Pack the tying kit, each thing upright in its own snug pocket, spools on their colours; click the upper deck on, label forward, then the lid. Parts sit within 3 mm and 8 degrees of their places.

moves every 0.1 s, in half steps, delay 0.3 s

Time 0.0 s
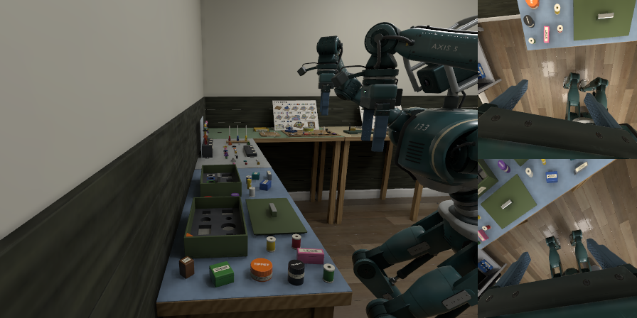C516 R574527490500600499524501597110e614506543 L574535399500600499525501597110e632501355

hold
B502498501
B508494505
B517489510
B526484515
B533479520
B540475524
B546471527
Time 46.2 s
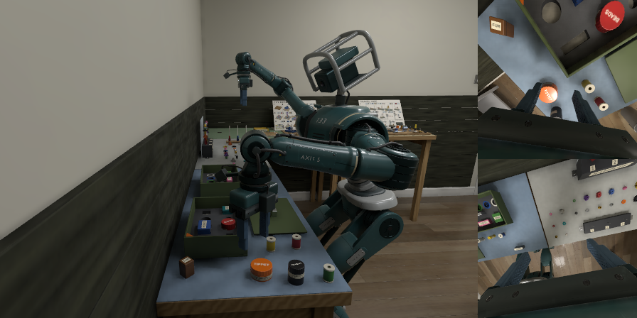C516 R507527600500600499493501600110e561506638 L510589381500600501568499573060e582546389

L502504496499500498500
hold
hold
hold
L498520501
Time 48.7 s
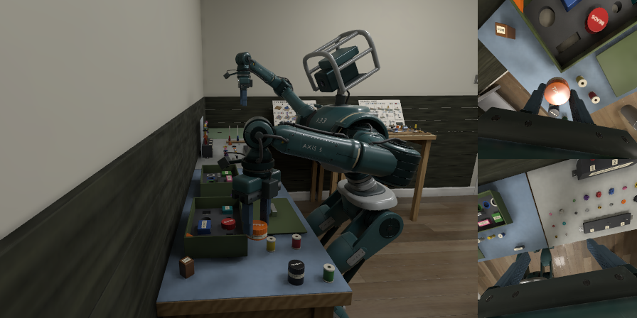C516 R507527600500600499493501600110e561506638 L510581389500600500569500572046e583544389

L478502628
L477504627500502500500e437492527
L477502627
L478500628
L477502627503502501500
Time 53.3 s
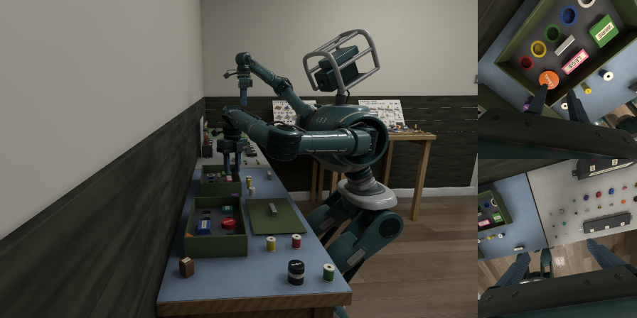C516 R507527600500600499493501600110e561506638 L495582495500600500579500561033e529541430

L526512519500514500500
L511508507
hold
L500500500
hold
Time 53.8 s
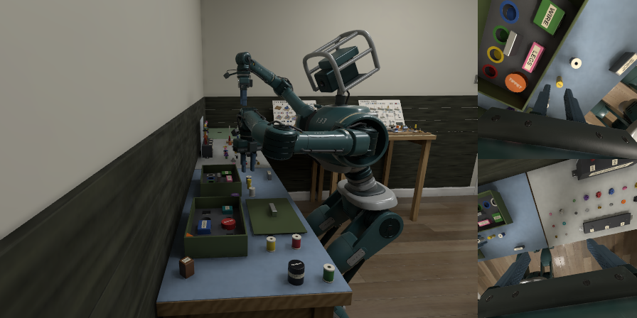C516 R507527600500600499493501600110e561506638 L509585505500600500591500541028e527541434

hold
hold
L502520499
L502542499
L501552497
L502550499
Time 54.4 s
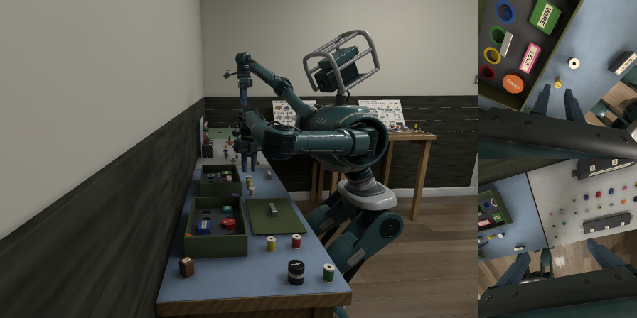C516 R507527600500600499493501600110e561506638 L509586506500600500591500541028e527542435

L502538499
L500524500
hold
L500502500500500500480
hold
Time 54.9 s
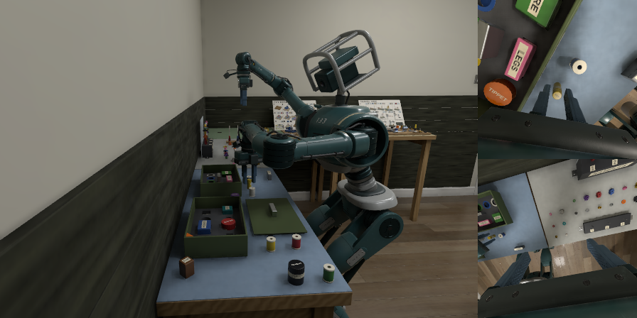C516 R507527600500600499493501600110e561506638 L510598505500600500591500541028e527548434

hold
hold
hold
hold
L500496500
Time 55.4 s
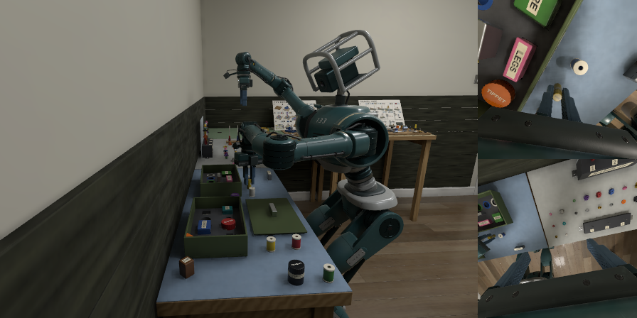C516 R507527600500600499493501600110e561506638 L510598505500600500591500541016e528549434

L500470500
L499440494
L491424466500504500500
L482426432500506500500e527462448
L475444401502508499500e543474425
L471464384500510500500
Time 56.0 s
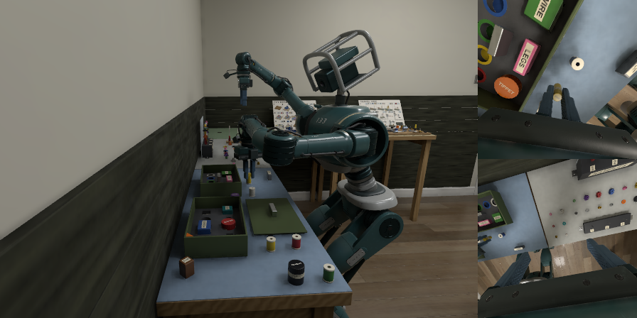C516 R507527600500600499493501600110e561506638 L509590504500600500591500541016e528546434

L469482376500510500500
L469490376498510501500
L468494374497510499500
L468494374499510498500
L468494374500510500500e549498458
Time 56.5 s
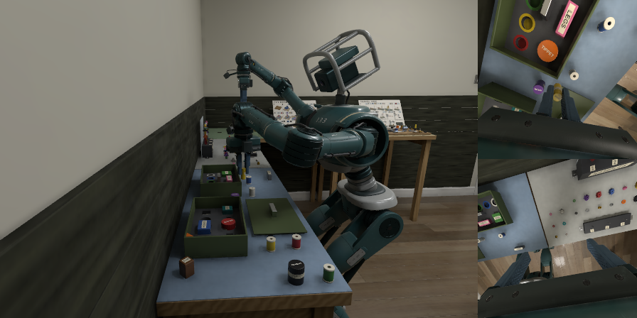C516 R507527600500600499493501600110e561506638 L503578475500600501594500533016e539541415

L468498379498510501500e545496466
L472504388498510501500
L476514407498508501500
L485522441
L492524472498502501500
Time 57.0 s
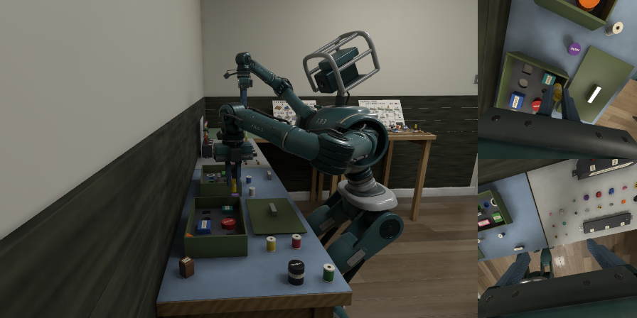C516 R507527600500600499493501600110e561507638 L495577441501600501597499524016e553542402

L497514490
hold
hold
hold
hold
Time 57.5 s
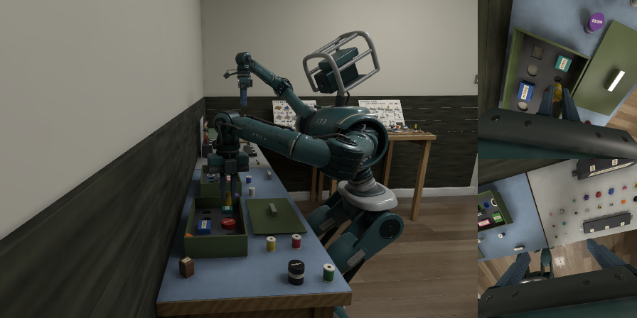C516 R507527600500600499493501600110e561507638 L492582430500600500598500521016e558544399

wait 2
L498520501
L498538501
L500546500
L501540502
L500530500
L500520500
L502512499
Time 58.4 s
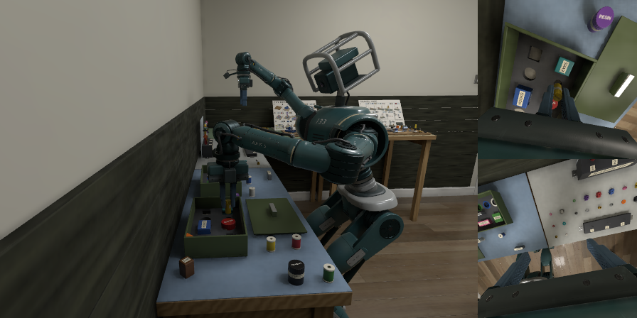C516 R507527600500600499493501600110e561507638 L492589430500600500598500521016e558547399

L502510499
L500508500
hold
hold
hold
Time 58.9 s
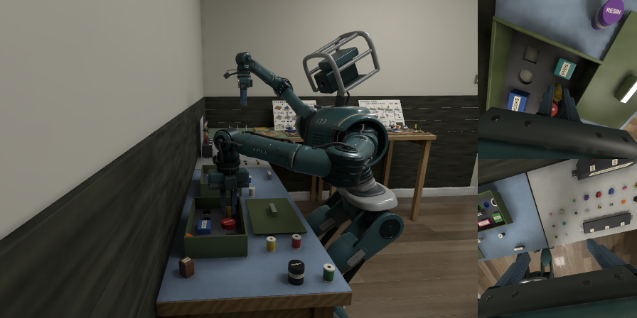C516 R507527600500600499493501600110e561507638 L492594430500600500598500521016e559549398

hold
L500506500
L500512500500500500515
L499512498500500500507
hold
L500500500
L501494502
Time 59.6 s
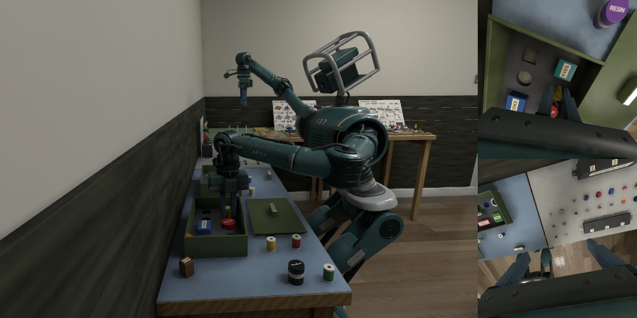C516 R507527600500600499493501600110e561507638 L492596430500600500598500521022e559549398

L500470500
L504444495
L519434477500502500500
L538442455502502499513
L555470433502502499500
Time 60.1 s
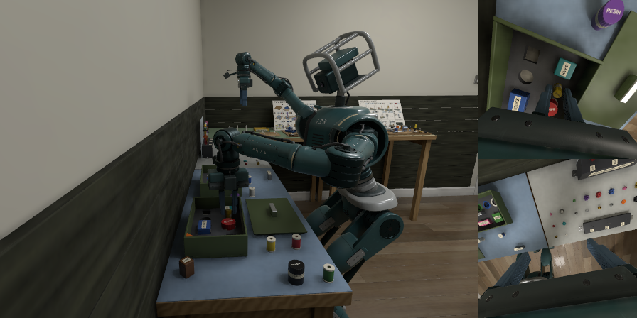C516 R507527600500600499493501600110e561507638 L492592430500600500598500521023e559549398

L565496423500504500500
L568516419
L566522420500504500500
L562528425
L555530436500502500500
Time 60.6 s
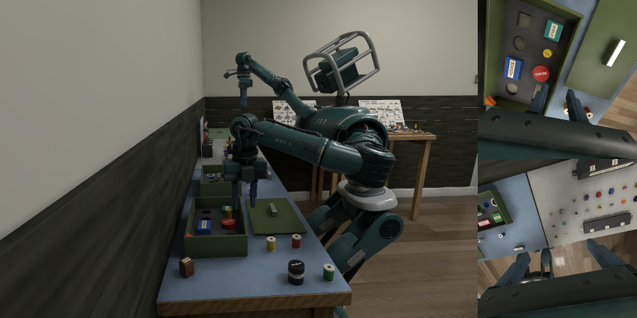C516 R507527600500600499493501600110e561507638 L506583415500600500598500518036e572546392

L537528457499502498500
L520522476
L508514490
hold
hold
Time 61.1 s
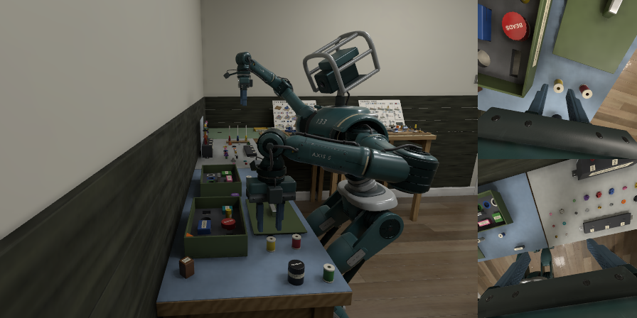C516 R507527600500600499493501600110e561507638 L520590399500600500599500516036e592548388

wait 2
L500520500
L502540499
L502542499
L500528500
L500514500
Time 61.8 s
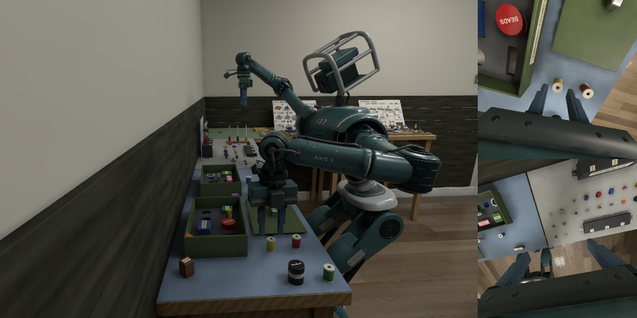C516 R507527600500600499493501600110e561507638 L520593398500600500599500516036e593548388

L500504500500500500476
hold
hold
hold
L498496501
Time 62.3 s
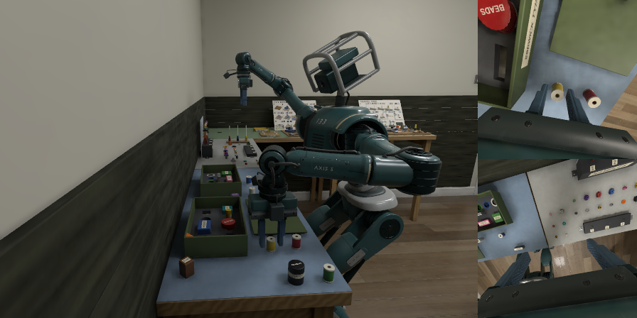C516 R507527600500600499493501600110e561507638 L520599398500600500599500516031e594549387

L498470504
L494444513
L479432546
Re500500500 L463436581500502500500e435488509
L453454604e419484517
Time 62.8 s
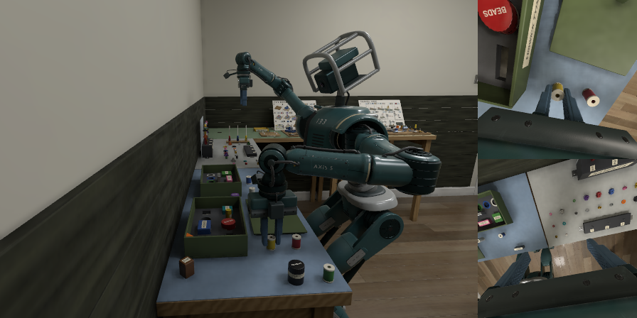C516 R507527600500600499493501600110e561507638 L520597398500600500599500516022e593548387

L448470614500502500500
L447486617
L445490618500502500500
L445490618
L445490618501502502500e406488557
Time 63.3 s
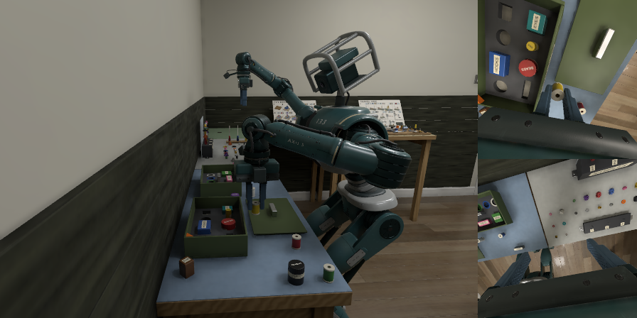C516 R507527600500600499493501600110e561507638 L510583420500600500599500515022e576546391

L444490619e410486567
L445490618501502502500e413486576
L445490618500502500500e420484584
L445490618
L445492618501502502500
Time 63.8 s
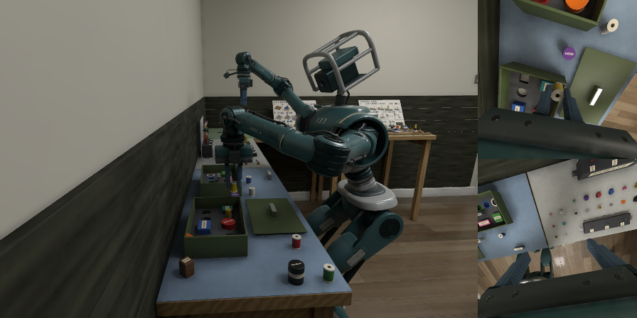C516 R507527600500600499493501600110e561507638 L494580451500600500599500513022e549543405

L446496615
L450504606501502502500
L458512589
L473520556
L487524524
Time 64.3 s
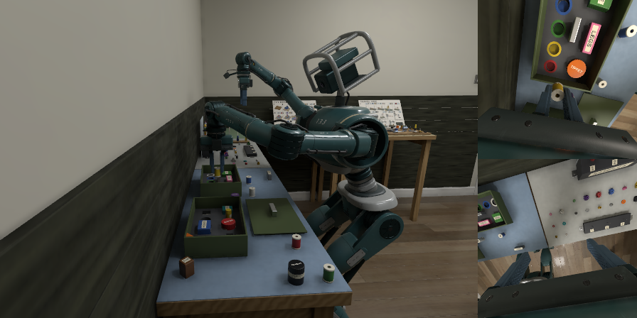C516 R507527600500600499493501600110e561507638 L479578483501600500599499512022e529540431

L494516506
L498506501
L500500500500502500500
hold
hold
